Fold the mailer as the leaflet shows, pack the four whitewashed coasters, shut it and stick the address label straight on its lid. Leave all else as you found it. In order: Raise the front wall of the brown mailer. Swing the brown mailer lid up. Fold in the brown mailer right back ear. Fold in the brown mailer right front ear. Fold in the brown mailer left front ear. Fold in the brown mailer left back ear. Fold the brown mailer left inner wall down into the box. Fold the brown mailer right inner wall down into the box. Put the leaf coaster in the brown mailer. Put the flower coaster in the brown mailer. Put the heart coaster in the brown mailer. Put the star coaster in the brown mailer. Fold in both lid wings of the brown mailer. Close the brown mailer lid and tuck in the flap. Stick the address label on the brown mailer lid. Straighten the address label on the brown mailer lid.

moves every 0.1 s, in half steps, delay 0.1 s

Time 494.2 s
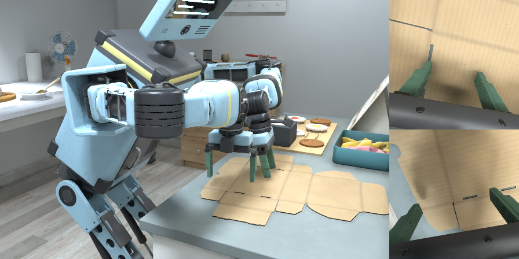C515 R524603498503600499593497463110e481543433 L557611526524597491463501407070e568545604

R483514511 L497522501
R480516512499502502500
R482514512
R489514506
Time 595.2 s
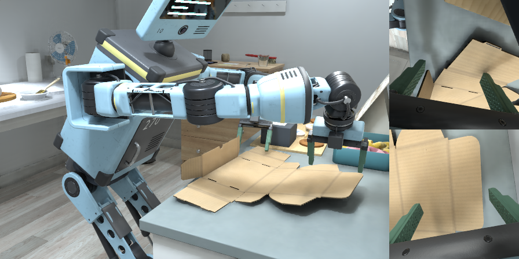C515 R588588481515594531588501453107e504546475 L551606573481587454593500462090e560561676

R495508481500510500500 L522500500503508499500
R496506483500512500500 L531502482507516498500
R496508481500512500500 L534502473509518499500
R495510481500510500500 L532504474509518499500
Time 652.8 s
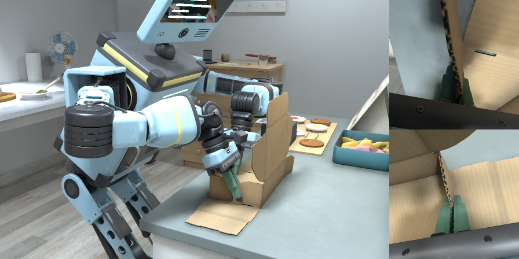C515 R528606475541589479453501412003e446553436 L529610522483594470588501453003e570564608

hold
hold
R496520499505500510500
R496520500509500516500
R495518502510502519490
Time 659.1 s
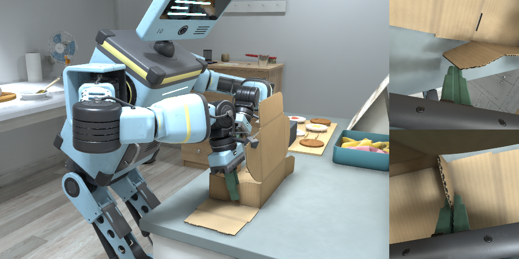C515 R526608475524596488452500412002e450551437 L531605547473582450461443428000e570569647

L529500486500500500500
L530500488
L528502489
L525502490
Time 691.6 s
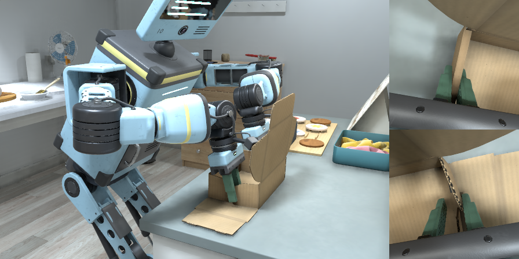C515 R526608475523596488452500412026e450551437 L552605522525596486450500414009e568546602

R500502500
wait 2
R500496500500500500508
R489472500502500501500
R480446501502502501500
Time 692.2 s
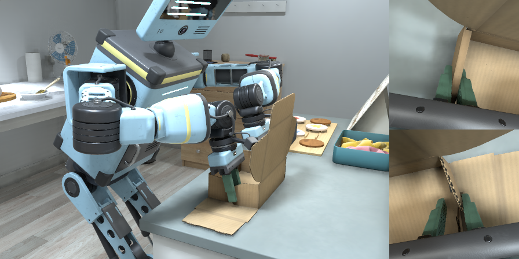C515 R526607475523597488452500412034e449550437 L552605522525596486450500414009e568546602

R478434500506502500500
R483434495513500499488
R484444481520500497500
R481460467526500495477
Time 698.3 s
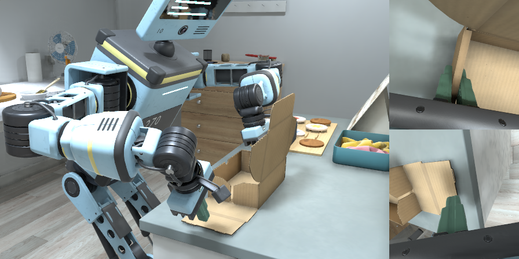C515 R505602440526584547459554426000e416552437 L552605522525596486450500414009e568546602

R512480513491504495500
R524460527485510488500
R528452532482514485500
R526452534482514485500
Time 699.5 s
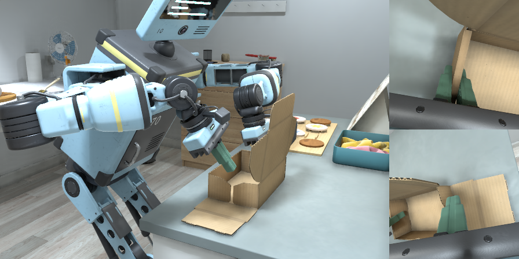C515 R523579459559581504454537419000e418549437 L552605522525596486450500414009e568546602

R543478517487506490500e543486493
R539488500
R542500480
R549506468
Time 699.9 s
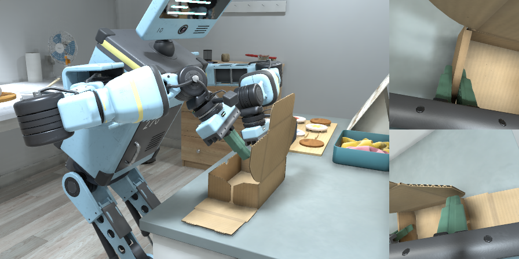C515 R532575461564577495454533418000e427547436 L552605522525596486450500414009e567546602

R550512466
R544516470
R532516478
R522512487
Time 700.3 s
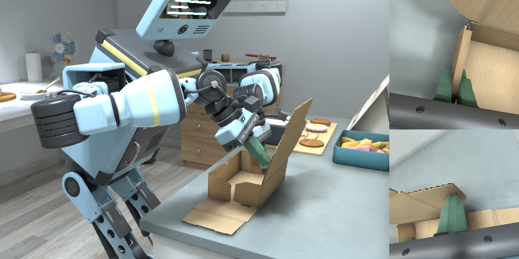C515 R542577455564577496454534418000e434548436 L552605522525596486450500414009e567546602

R512508492
hold
R501502498500502500500
hold
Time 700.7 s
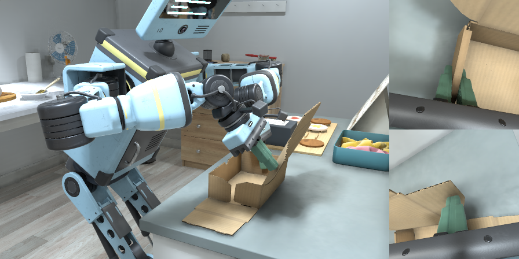C515 R544578454564577496454534418000e435548436 L552605522525596486450500413009e567546601

R503502499
R500502500
R487498506
R470494512502500501500
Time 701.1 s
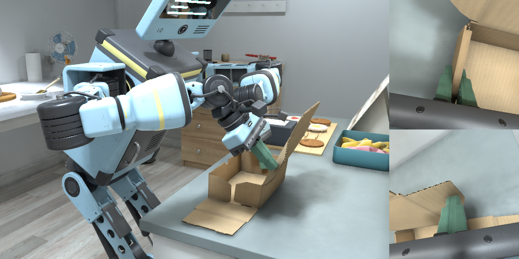C515 R543578454564577495453534418000e434548436 L552605522525596486450500413009e567546602

R449494515507496505500
R434500511511494511500
R433516491518492515500
R437532473521488517500
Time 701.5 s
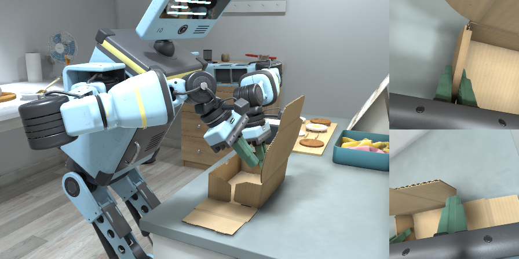C515 R530578456558581504454537419000e423549436 L552605522525596486450500413009e567546602

R438538465523488518500
R438538465523488518500
R440538466523488518500
R444540467521488517500
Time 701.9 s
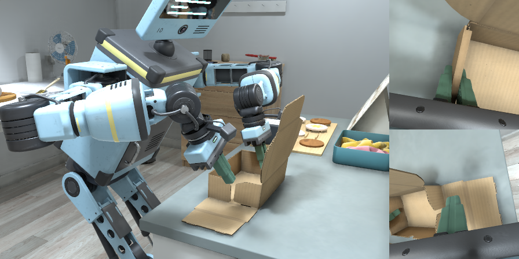C515 R516587448546585523456545422000e414550438 L552605522525596486450500414009e567546602

R456540474518488515500
R468538483514490514500
R473538487512492513500
R474538485513492511500
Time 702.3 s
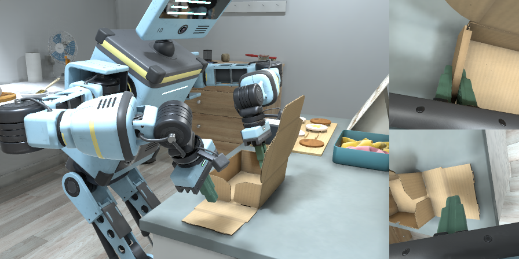C515 R508595444535586537457550425000e413551438 L552605522525596486450500414009e567546602

R474540485513490511500
R474538485513490511500
R484526492
R495510496
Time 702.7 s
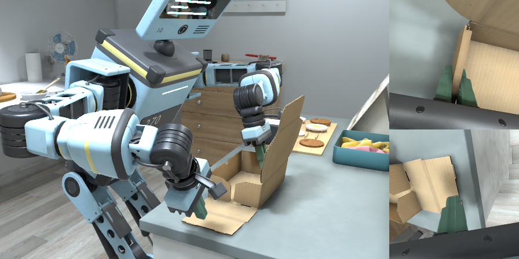C515 R503603441527585546458553426000e414553438 L552605522525596486450500414009e567546602

R500500500500500500500
hold
R501500498 L499508502
R503504497 L499508502497500503500
R503506497 L499508504494500504500
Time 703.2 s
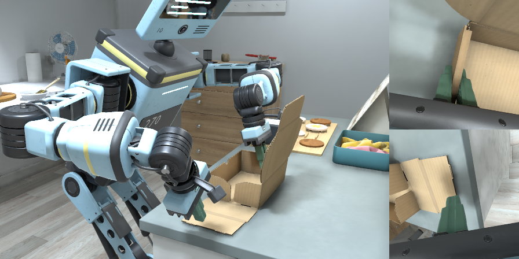C515 R503603440527585546458553426000e414553438 L552605522525596485450499414009e568546602

R505508498502502501500 L499508502492500505500
R505508498 L501508503492500505500
R504510501 L501508503492500505500
R504514506 L501508503494500504500
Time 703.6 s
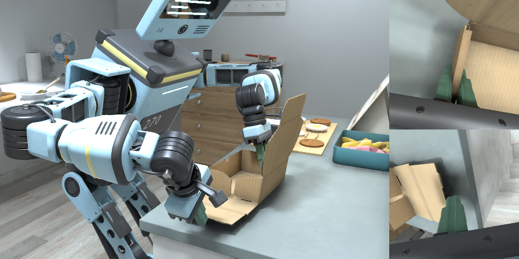C515 R504605440527584546457554427000e415554438 L552605523521595479450492414009e569547606

R503516508 L501508503497500503500
R504514506
R506510507
R507506509
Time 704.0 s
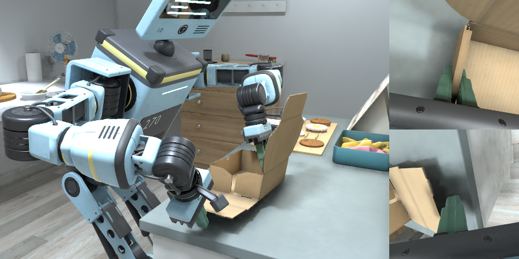C515 R505608442527584546457554427000e416554438 L552605523520595477450490414009e570548608

R506504511
R505504510
hold
hold
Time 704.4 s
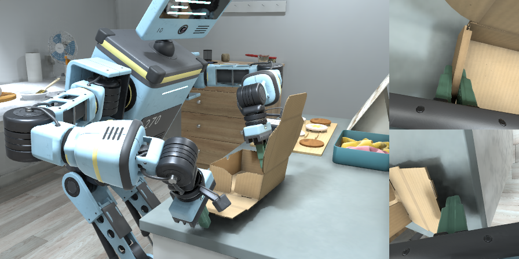C515 R506608444527584546457554427000e416555438 L552605523520595477450490414009e570548608

hold
R504502501 L500508500503500499500
R505504504498500499500 L498508499508500497500
L498508499508500495500
L498508499508500497500
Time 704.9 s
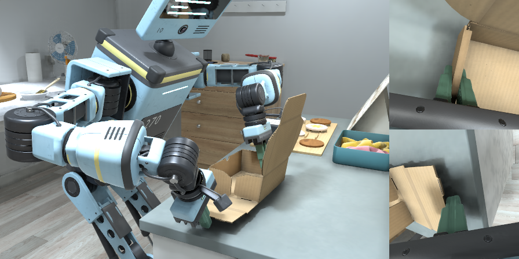C515 R506609444527585546458553427000e416555438 L552605523522596481450494414009e569547605

L498508499508500497500
R502496501 L498508499508500495500
R501490503
R503484503
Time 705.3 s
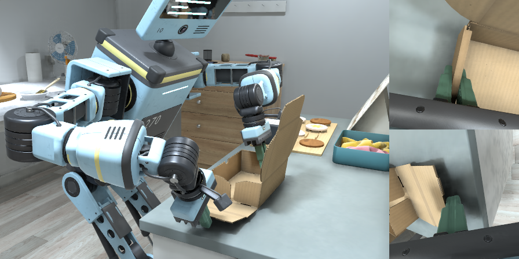C515 R506608445527585546457553427000e416555438 L552605522525596485450500414009e568546602

R502476505
R506468507
R507466509
R510466513
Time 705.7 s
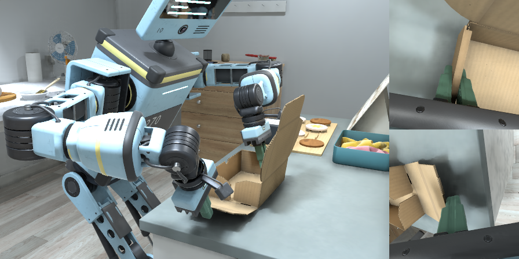C515 R507602446527585546458553427000e417554437 L552605522525596485450500413009e568546602

R513464516
R514464518
R517466522
R518468526
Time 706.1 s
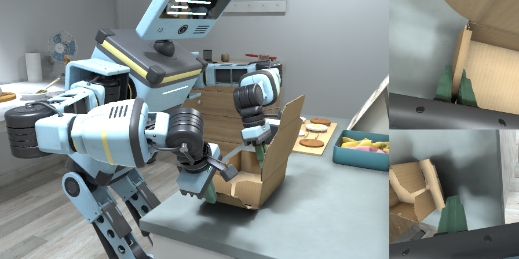C515 R510594450527585546458553427000e419553437 L552605523525596486450500413009e568546602

R517468528
R514466529
R516468532
R516474530
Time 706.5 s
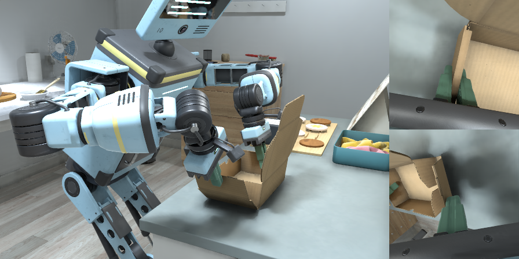C515 R514587457527585546457553427000e422552436 L552605522525596485450500413009e568546602

R518480531e516490498
R519482533
R521484534
R519488533
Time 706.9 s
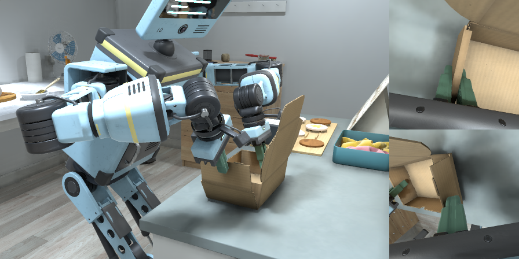C515 R517582464527585546457553427000e426550436 L552605522525596485450500413009e568546602

R517492533
R517494533
R516494530
R517496524
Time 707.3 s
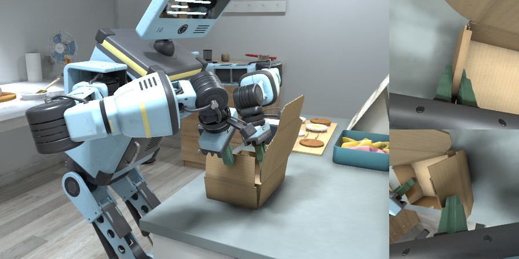C515 R521581471527585546457553427000e431550436 L552605522525596485450500414009e568546602

R509498514
hold
R500500500
hold
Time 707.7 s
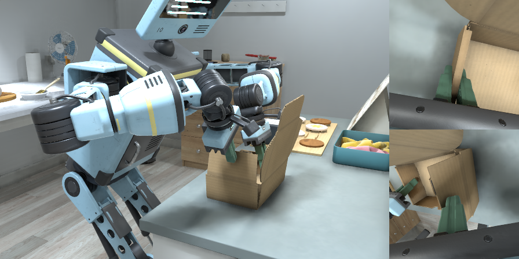C515 R522580472527585546457553427000e432550436 L552605522525596485450500414009e568546602

R502500501
R504500506
R509502510502500501514
R509506514502500501509
R511510517500500500511
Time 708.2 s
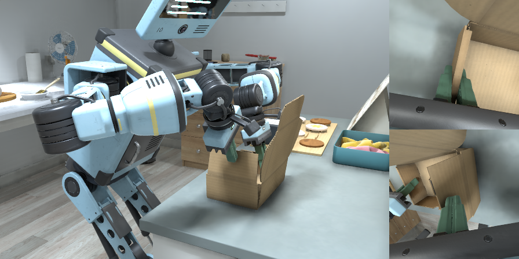C515 R524581474527584546457554427013e434550436 L552605522525596485450500414009e568546602

R509514516
R509516516500500500514
R507522516
R506524513500500500512 L500508500
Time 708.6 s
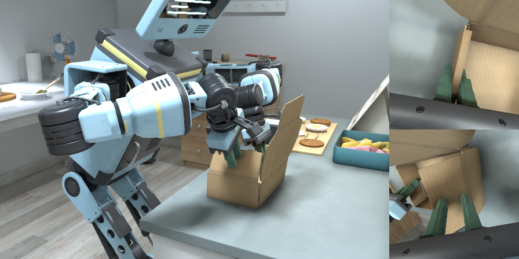C515 R525584477527585546457553427029e436551436 L552605522525596485450500414009e568546602

R505528510499500502500
R503528508497500503511e506500500
R502528505494500504500
R502526501492498503506
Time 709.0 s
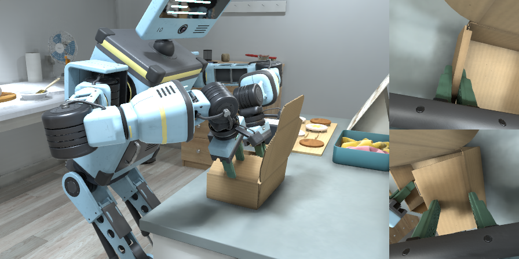C515 R526589479526586544456552426051e438552436 L552605522525596485449500414009e567545602

R499528497492498505500
R499526497488500508500
R501524498486500509500
R501522498484500509495
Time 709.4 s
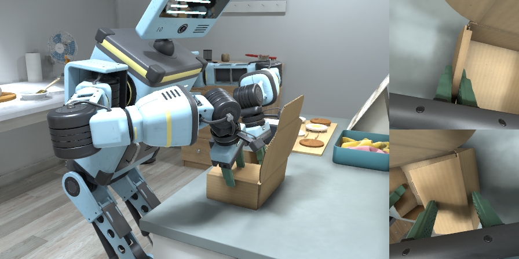C515 R526595479522590538455544422058e441553436 L552605522525596486450500414009e567545602

R499520497481500510500
R499520497480500512495
R499518497480500512500
R499518497480500512493
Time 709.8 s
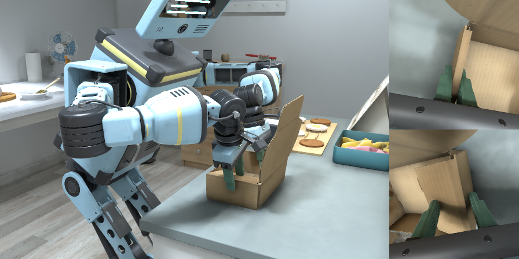C515 R526599479515596525452529417048e447552437 L552605522525596486450500414009e567545602

R497516497480500512500
R498516495483500511490e526492504
R498516493483500511492e526490506
R498514493486500509490
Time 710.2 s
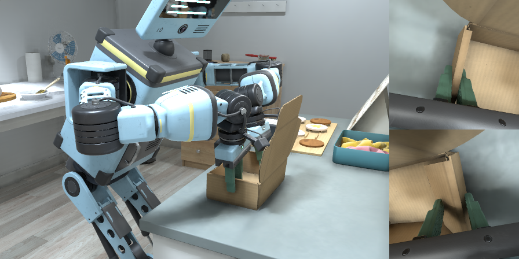C515 R525602478507599512450514414031e452550438 L552605522525596486450500414009e567546602

R499512491486500508492
R497512492489500506490
R497508492492500505494
R497502492494500504491
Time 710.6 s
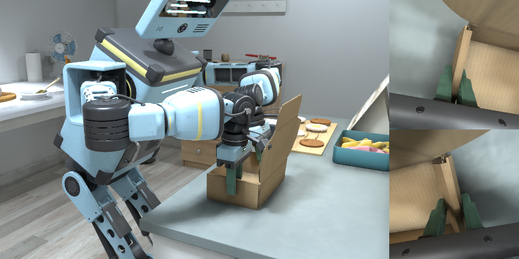C515 R525604477502600502450503414021e456550439 L552605522525596486450500414009e567545602

R495502490
hold
hold
R497504492497502503491
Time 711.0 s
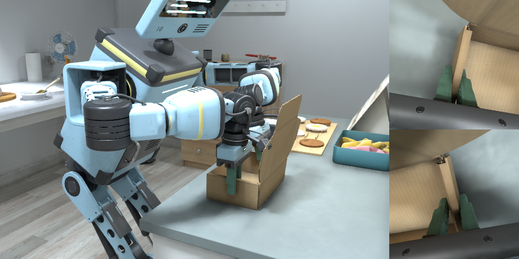C515 R525603476501600502450503413018e455550439 L552605522525596486450500414009e567545601

hold
R498504495495500502500
hold
hold
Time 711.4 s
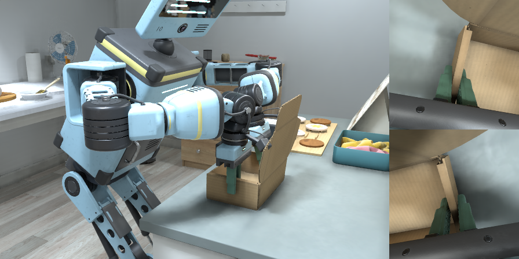C515 R524603476501600502450502414013e455550439 L552605522525596486450500414009e567545601

R500506496497500503495
R500506496497500503504
hold
hold
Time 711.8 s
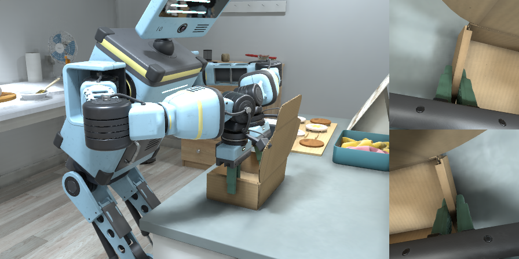C515 R524603475500600500450500413009e456549439 L552605522525596486450500413009e567545601

hold
hold
R501508498
R501512498
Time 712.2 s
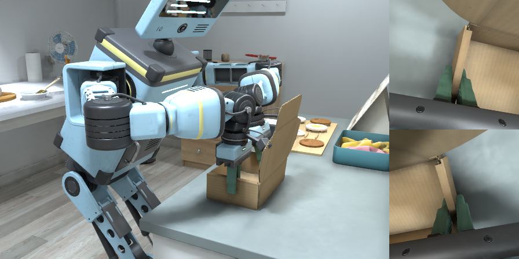C515 R524603475500600500450500413009e456549439 L552605522525596486450500413009e567545601

R501514498
R501516498
R501518498
R501520498
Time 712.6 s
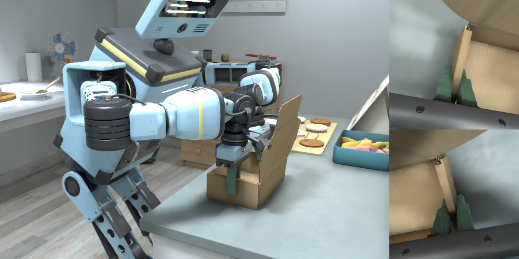C515 R524604475501600500450500413009e456550439 L552605522525596486450500413009e567545601

R501518498502502501500
hold
R501512498
hold
R503502499500500500500 L501502498
hold
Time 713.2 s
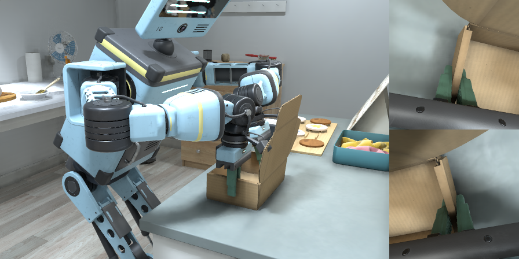C515 R524605475501600500450500414009e455550439 L552605522525596486450500413009e567545601

hold
hold
R500500500 L500500500
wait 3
R500500500500500500521 L500500500500500500521
